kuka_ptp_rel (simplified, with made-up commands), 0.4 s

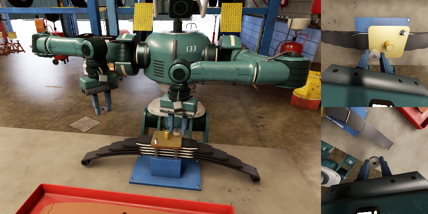R joints 113 63 -98 129 -74 93 -161, 335 -228 214, 0 0 -100, 73 -68 0, 30. L joints 97 24 -92 115 -84 88 -100, 351 35 160, 0 0 -100, -20 -98 0, 31. Torso joints 406. Base. Camera 934 64 540, -88 -13 -45, -15 99 0

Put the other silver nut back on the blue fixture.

R: PTP_REL {A1 0.06, A2 -0.01, A3 0.04, A4 -0.02, A5 0.08, A6 0.06, A7 0.00}
R: GRIP(17.6)
L: PTP_REL {A1 -0.71, A2 0.06, A3 0.89, A4 0.00, A5 -0.34, A6 0.89, A7 -24.07}
L: GRIP(18.3)
